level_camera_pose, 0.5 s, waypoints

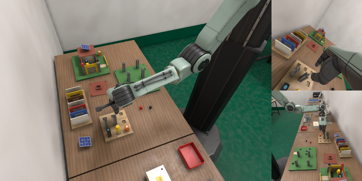R -97 735 530, 0 100 1, -30 -1 95, 15, tips 19 32 149, 20 80 150, 8 52 89, -13 48 80. Base. Camera 1675, 1 75 66, 100 -1 0
R476684382500600501470499595015t500500500i500500500m500500500r500500500 B500500500

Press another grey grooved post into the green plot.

R475686377500600500470500595014i500501499m501500500
